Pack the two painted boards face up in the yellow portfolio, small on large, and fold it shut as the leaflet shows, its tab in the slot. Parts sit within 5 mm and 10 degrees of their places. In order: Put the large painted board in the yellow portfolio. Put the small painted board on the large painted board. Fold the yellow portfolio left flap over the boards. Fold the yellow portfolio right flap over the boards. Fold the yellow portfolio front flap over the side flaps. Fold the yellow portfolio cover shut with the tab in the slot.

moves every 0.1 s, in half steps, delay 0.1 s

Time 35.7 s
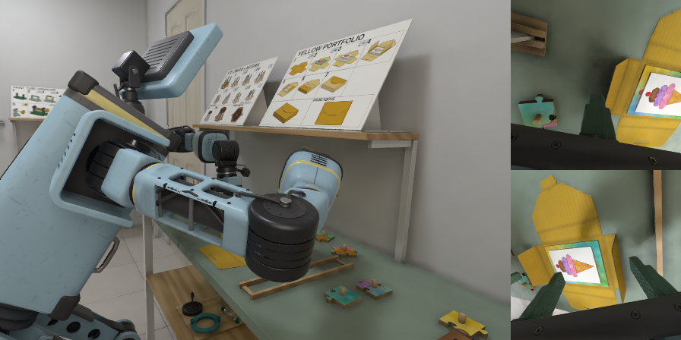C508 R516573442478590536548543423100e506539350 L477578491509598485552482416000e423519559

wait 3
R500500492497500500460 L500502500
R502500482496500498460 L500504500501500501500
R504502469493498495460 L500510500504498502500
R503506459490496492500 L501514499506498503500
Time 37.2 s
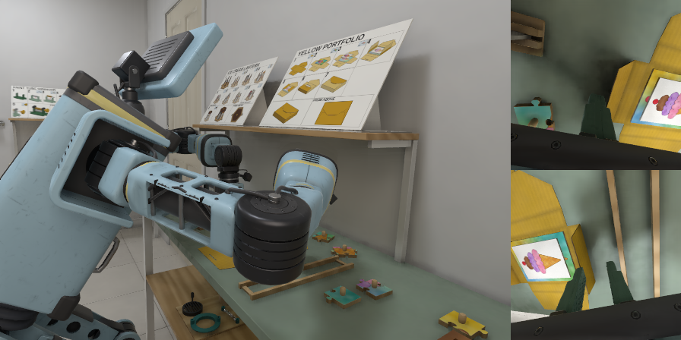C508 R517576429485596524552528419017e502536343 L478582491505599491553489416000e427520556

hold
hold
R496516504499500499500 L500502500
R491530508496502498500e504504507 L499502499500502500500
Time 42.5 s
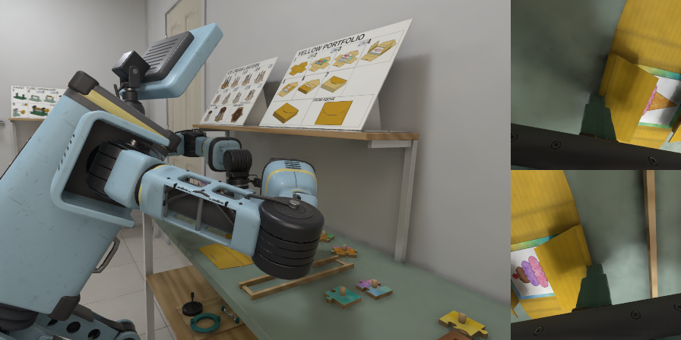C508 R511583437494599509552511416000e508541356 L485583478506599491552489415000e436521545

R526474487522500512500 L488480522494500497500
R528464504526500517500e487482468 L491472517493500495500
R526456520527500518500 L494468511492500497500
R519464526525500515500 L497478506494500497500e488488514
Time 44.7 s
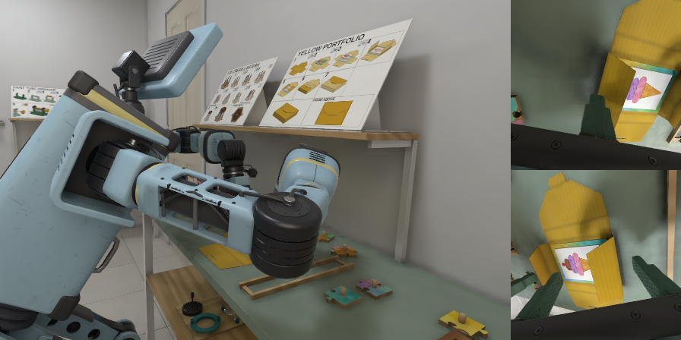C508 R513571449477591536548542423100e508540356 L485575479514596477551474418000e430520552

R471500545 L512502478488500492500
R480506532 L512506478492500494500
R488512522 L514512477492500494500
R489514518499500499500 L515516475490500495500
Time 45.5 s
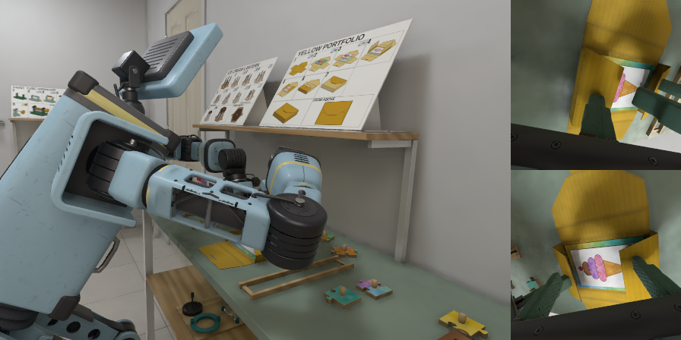C508 R506576460482594529550534420100e512543369 L490580470523590462547455424000e430530552

R495526510474500483500 L500508497474500483500
R498524507474500483500 L500508500474500483500
R500522503474500483500 L500506500483500491500
R500520503475500485500 L500504500494500497500
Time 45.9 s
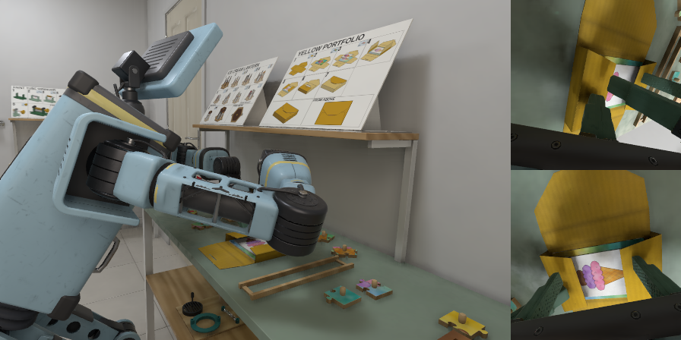C508 R505582462494599509553511416100e515542381 L490582470532579448542439433000e424537558

R500516500482500489500
R500516500489500494500
R500516500
R500516500
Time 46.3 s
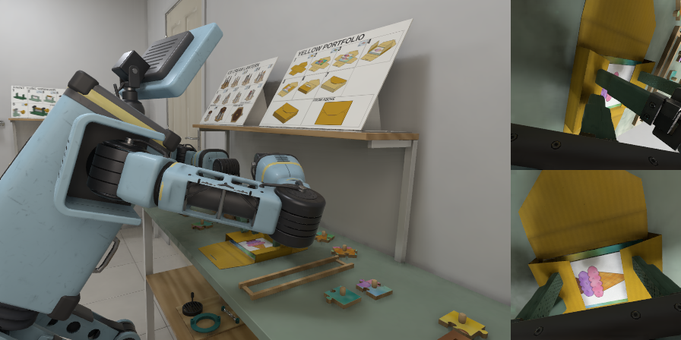C508 R505585462500600500553500415099e515542386 L490582470532579447541438433000e423537558

R500514500 L499494501
R500514500 L494486503
L477482502501500501500
L455482495506500503500
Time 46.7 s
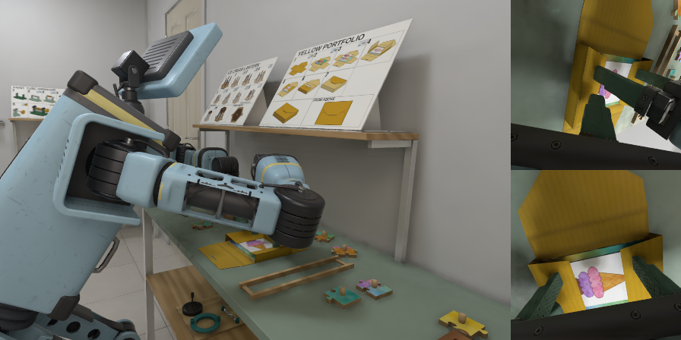C508 R505585462500600501553501415100e515542386 L487579470532579448542439432000e423536559

L439492480512500508500e506470500
Re501498499 L431502463519500512500
L439508447526500517500
L448510439530500518500
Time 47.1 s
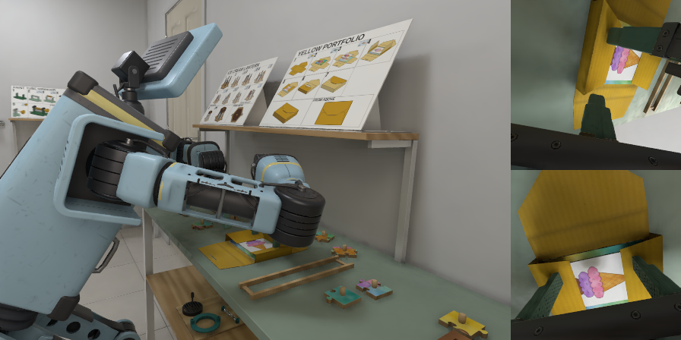C508 R505585462500600501553501415100e515541386 L474579462525588459546452425000e428529555

L456512437532500520500
L463514439531500523500
L470514440533500521500e562466395
L473514443532500520500e552470391
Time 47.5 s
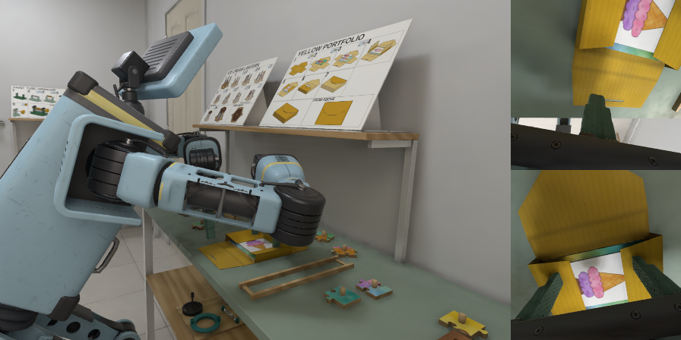C508 R505585462500600501553501415100e515541386 L466581449511598482551479417000e442522534

L477518451527500518500
L482520462522500515500
L490518477514500509500
L495514488507500505500e507518475
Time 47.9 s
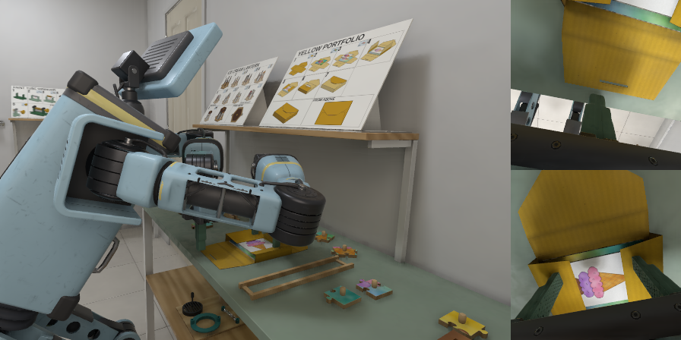C508 R505585462500600501553501415100e515541386 L461585441501600499553499415000e449520517

L500508497e502518496
hold
hold
hold
R499516499500500500500 L501510501
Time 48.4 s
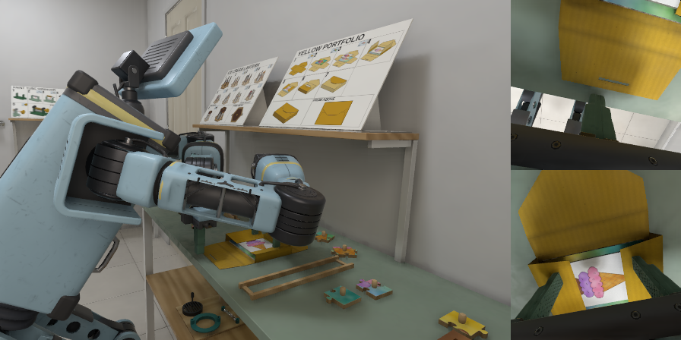C508 R505585462500600501553501415100e515541386 L461586440500600499553500415000e449523516

L503518503
L503516503
L506508503
L510504508
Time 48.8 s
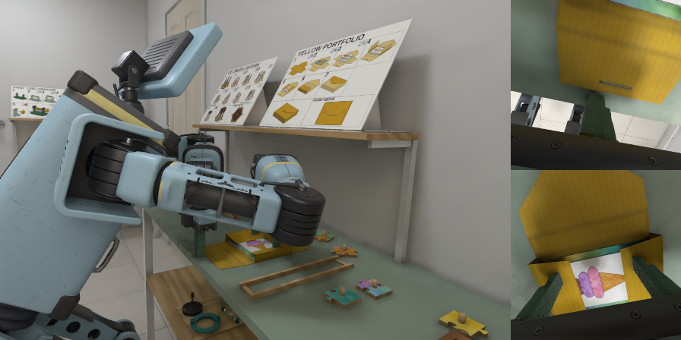C508 R505585462500600501553501415100e515541386 L461589441500600500553500415000e449524516

R501516499500500503500 L514500509
L511498506
L508496503
R499516499499500501500 L506492503
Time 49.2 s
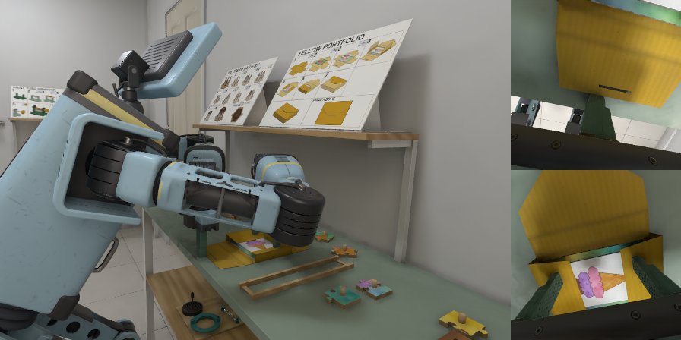C508 R505585462500600502553501415100e515541385 L462589441499600499553500415000e449524517

L501490501
L497492497
L492496494
L493506495
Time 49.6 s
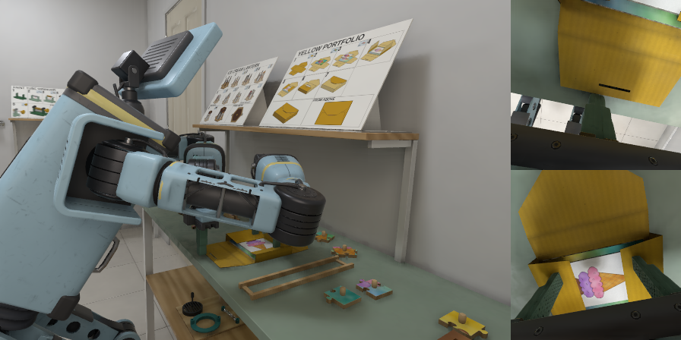C508 R505585462500600501553501415100e515541386 L462587441500600499553500415000e449523517

L501514501
L510512505
L515502508
L511494506
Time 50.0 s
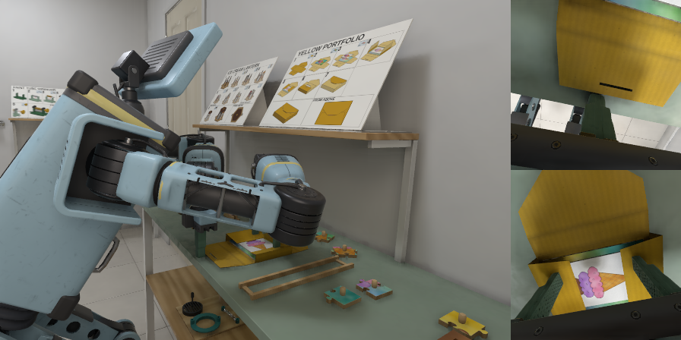C508 R505585462500600501553501415100e515541386 L462589441500600499553500415000e449525517

L507490505
L507486505
L507484505
L507480505
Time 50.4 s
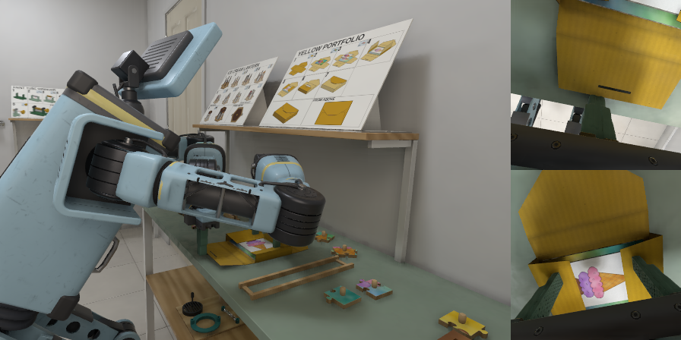C508 R505585462500600501553501415100e515541386 L463587441499600499553500415000e448523517

L508478503
L510476505497500497500
L513476505493500495500
L518478505489500491500
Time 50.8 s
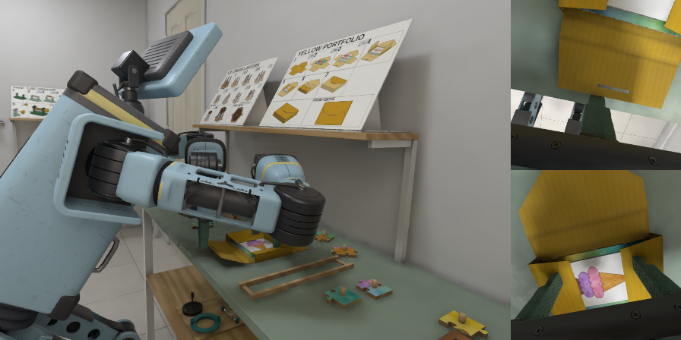C508 R505585462500600501553501415100e515541386 L464582442501600498553498415000e448521519

L522482507482500486500
L524488521475500482500e477504567
L525492537471498480500
L525496545470498482500
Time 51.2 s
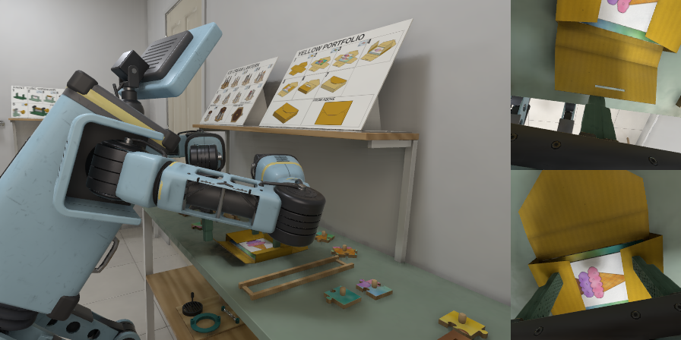C508 R505585462500600502553501415100e515541386 L468578445511598483551480417000e444523532

L523498544468500480500
L525502537467500479500
L524506527468500480500
L515518513475500485500
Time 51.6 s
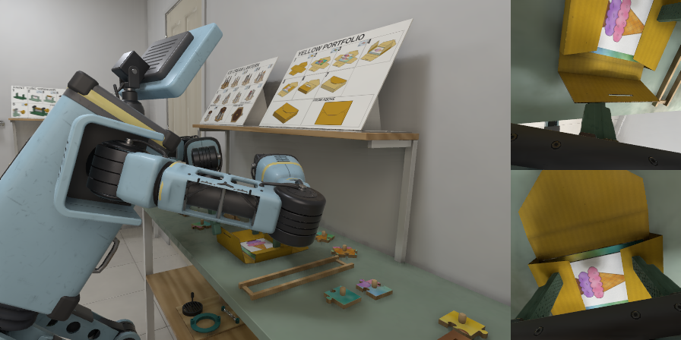C508 R505585462500600501553501415100e515541386 L473578453525588460547453425000e433532549

L504530502483500491500
L500536497492500494500
L499532499497500497500e493518504
L500520500
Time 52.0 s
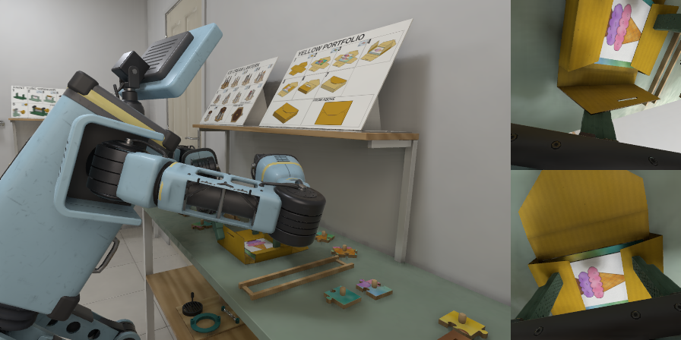C508 R505585462500600501553501415100e515541386 L474583453530582451543442430000e429540552

hold
hold
hold
hold
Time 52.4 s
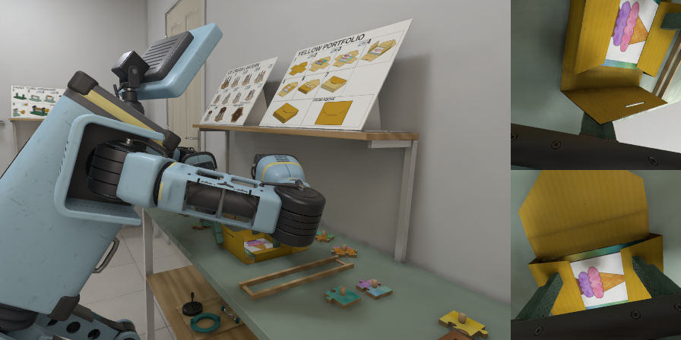C508 R505585462500600501553501415100e515541386 L474585453530582451543442430000e429540552

hold
L503502500
hold
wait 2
L507494505
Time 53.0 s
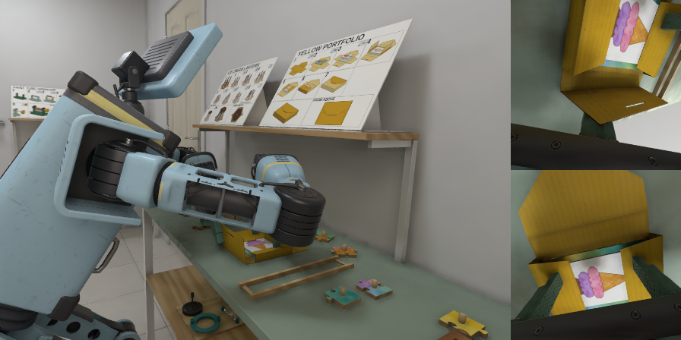C508 R505585462500600501553501415100e515541386 L474585453530582451543442430000e429540552

L511488509
L512484511
L515484511500500500500
L519484512
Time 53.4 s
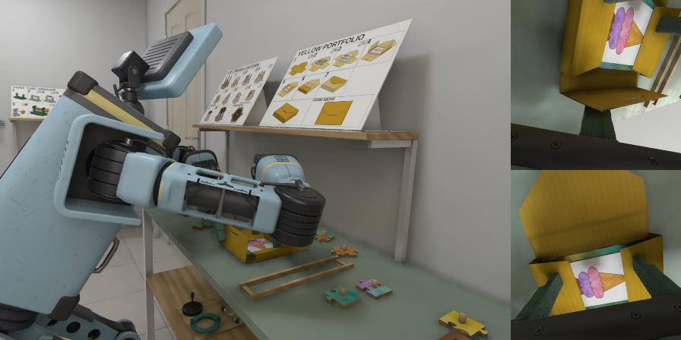C508 R505585462500600501553501415100e515541386 L475582454530582451543442430000e429538553

L522486515
L522492515
L522496515
L522500515
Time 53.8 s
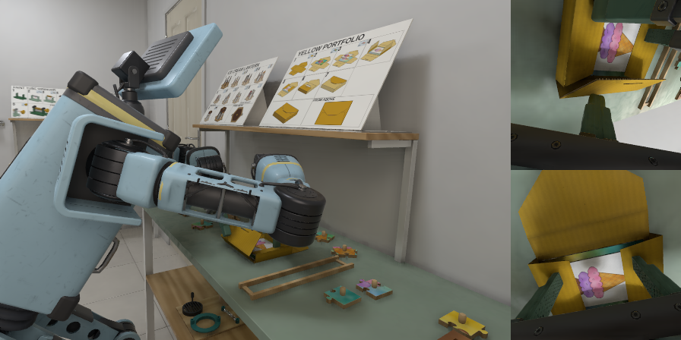C508 R505585462500600501553501415100e515541386 L479580457530582451543442430000e428537553

L522506515
L515512511
L508514506
L503516503
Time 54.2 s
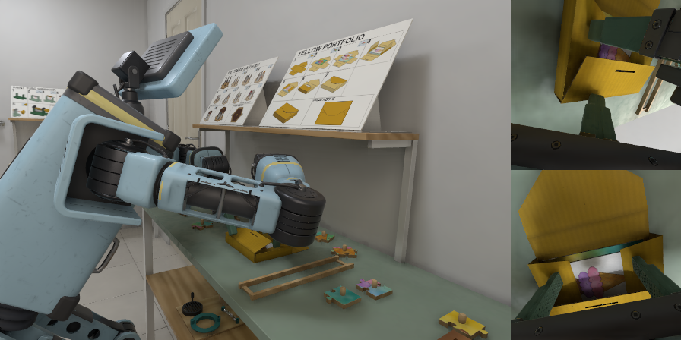C508 R505585462500600501553501415100e515541386 L483581459530581450543442431000e428537553

L503518503
L503518503
hold
hold
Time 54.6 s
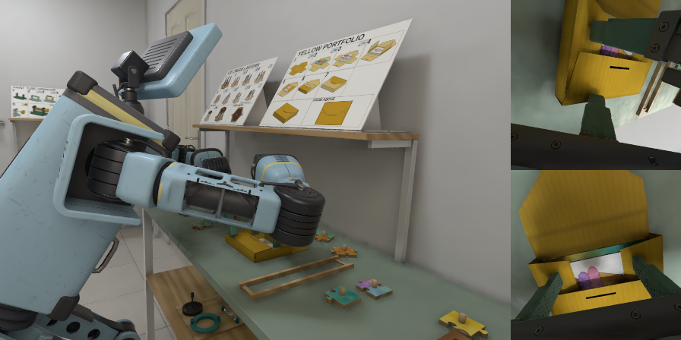C508 R505585462500600502553501415100e515541386 L483581459531581450542441431000e428538554

R497506497
R496498498499500501495
R496496501
R498494504
R500494503
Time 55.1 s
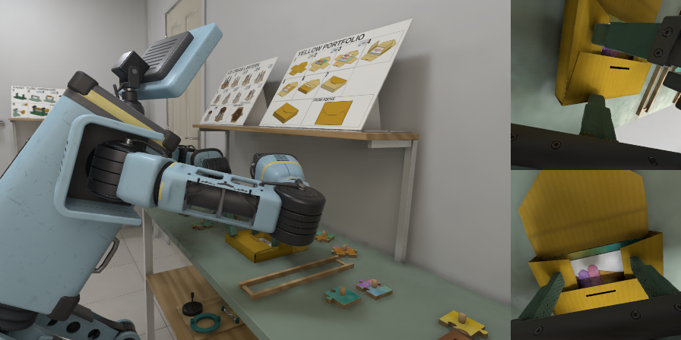C508 R505584462500600501553501415095e515541386 L483581459531581450542441431000e428538554

R501494501
R503490500
R506486503
R515486511
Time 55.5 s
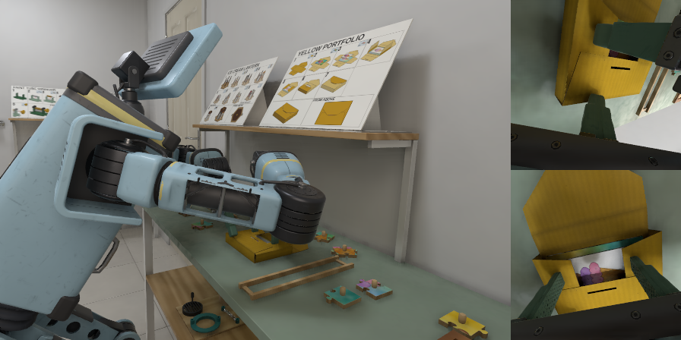C508 R505582462500600501553501415095e516540387 L483581459531581450542441431000e428538554

R526490520500500500490
R545492535
R563494548499500501460
R575500553497500500466
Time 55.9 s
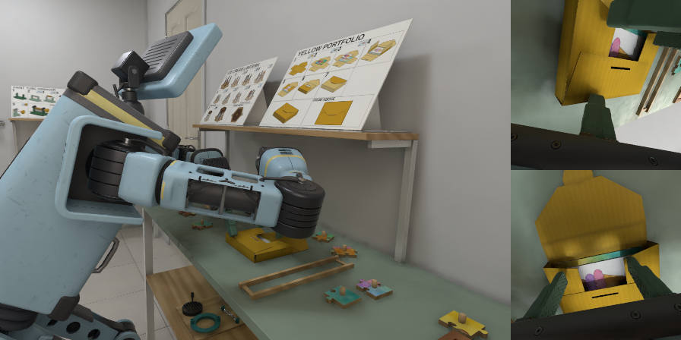C508 R512579468500600501553501415078e516538393 L483581459531581450542441431000e428538554

R581508551499500499460
R583514549501500499463
R581518548501500499460
R572522543501500499473
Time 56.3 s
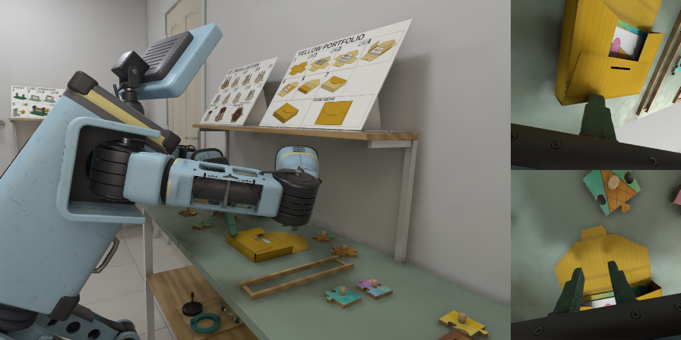C508 R529581478499600500553500415020e515536405 L483581459531581450542441431000e428538554

R555524534
R533522521
R516518512
R507512505
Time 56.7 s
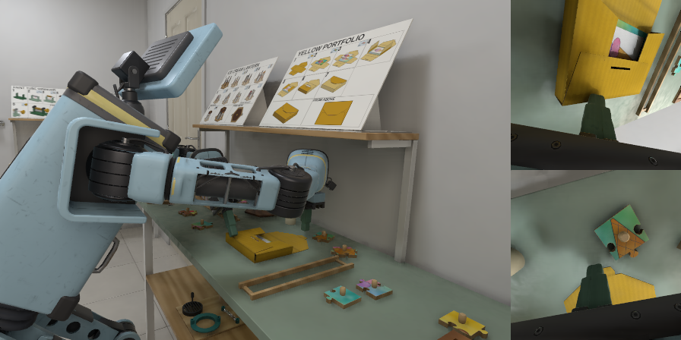C508 R538585485499600500553500415000e513537412 L483581459531581450542441431000e428538554

hold
hold
hold
hold
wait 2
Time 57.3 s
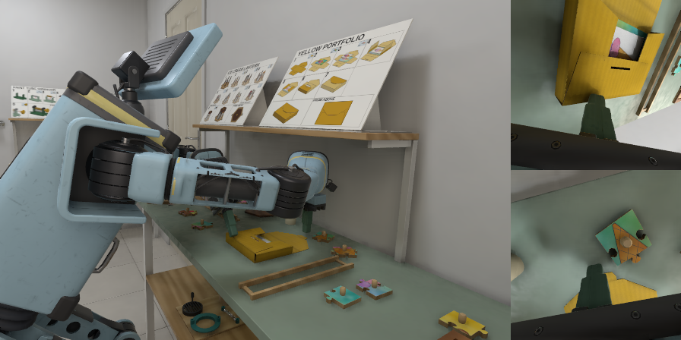C508 R539586485500600500553500415000e513537412 L483581459531581450542441431000e428538554

R501502501
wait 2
R504512502
R506522500
R504520499
R500512497
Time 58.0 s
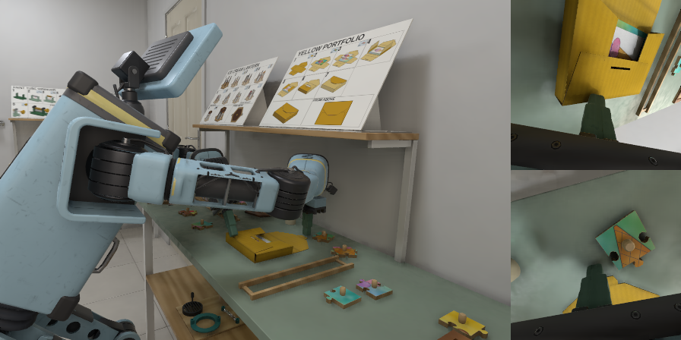C508 R539589485500600500553500415000e513538412 L483581459531581450542441431000e428538554

R493506495
R488504492
R490502492
R494500497
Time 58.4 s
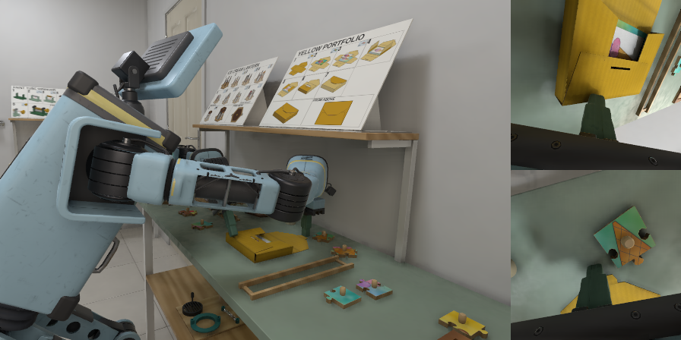C508 R538589484501600501552500415000e514539410 L483581459531581450542441431000e428538554

R496496498
R499490501
R504492504
R510496508
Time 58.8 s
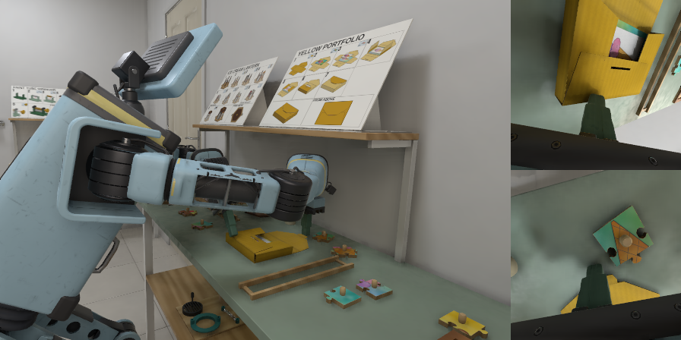C508 R538588484500600501553500415000e513538411 L483581459531581450542441431000e428538554

R508506506
R501514501
R495514494
R490504492
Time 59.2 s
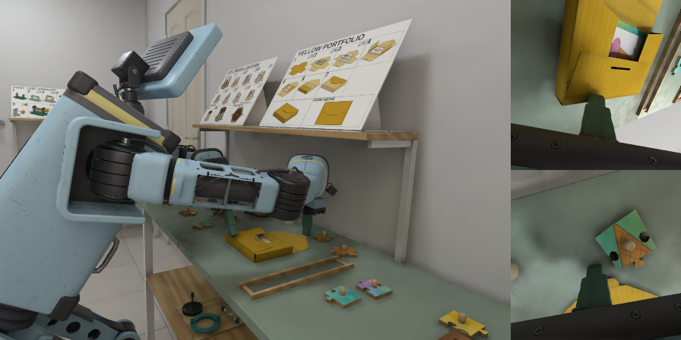C508 R539589484500600500553500415000e513538412 L483581459531581450542441431000e428538554

R492498494
R494492497
R493486498
R493484498
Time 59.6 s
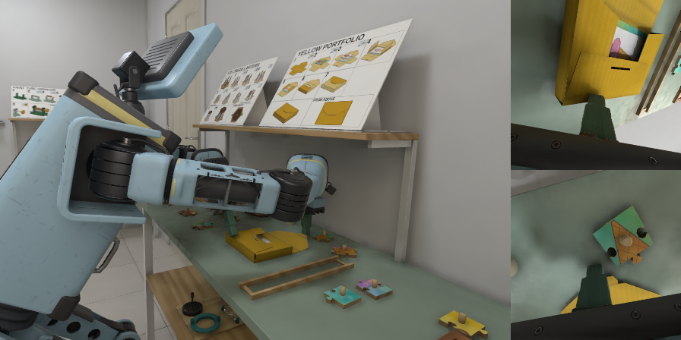C508 R538587484501600501552500415000e514538410 L483581459531581450542441431000e428538554

R492488497
R490492495
R486498494
R487504495
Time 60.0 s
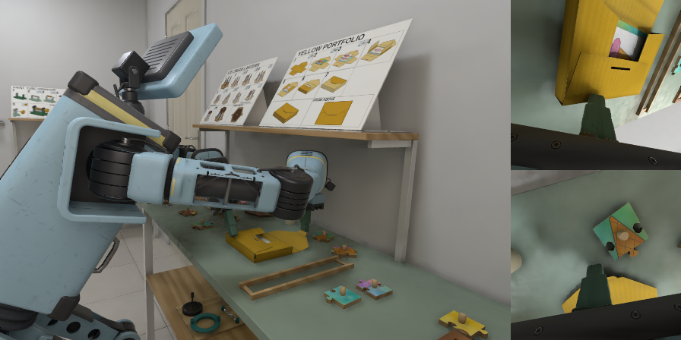C508 R536585483501600501552500415000e514537409 L483581459531581450542441431000e428538554

R493508495
R496512498
R499514499
R497514497
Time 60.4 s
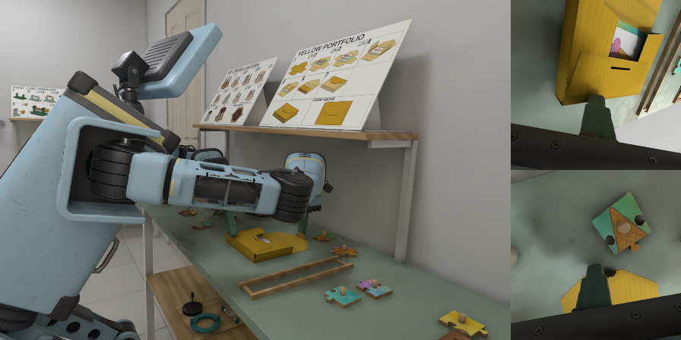C508 R535587482500600501553500415000e514538408 L483581459531581450542441431000e428538554

R493510495
R489508491
R485506489
R486504491
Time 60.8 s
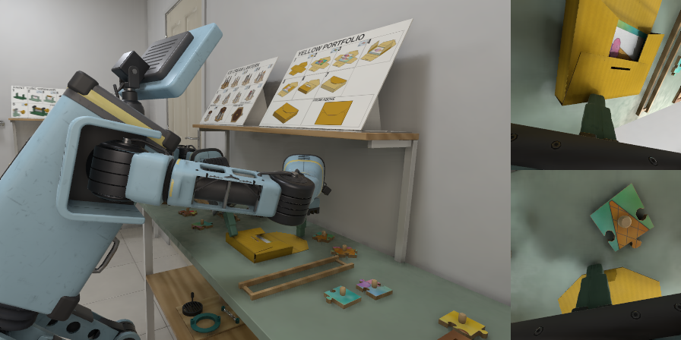C508 R533588481500600501553500415000e514539406 L483581459531581450542441431000e428538554

R499500499
R511498506
R519494512
R522494515
